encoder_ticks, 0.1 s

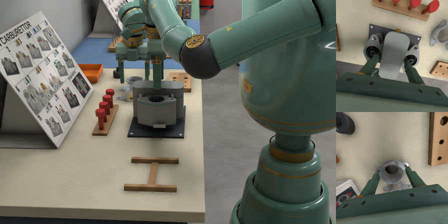R joints 85 70 -108 109 -125 77 -53, 394 -367 39, 0 0 -100, -96 28 0, 72. L joints 68 -7 -75 88 111 -134 121, 365 -106 125, 0 0 -100, -28 -96 0, 72. Torso joints 375. Base. Camera 590 1008 529, -20 -89 -40, -98 22 -1
3020,2839,818,3293,624,2928,1450,72,2817,1964,1196,3050,3306,521,3427,72,375,0,0,2048

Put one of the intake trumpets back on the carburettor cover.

3020,2839,818,3292,624,2928,1450,72,2872,1979,1192,3076,3377,513,3460,72,375,0,0,2048
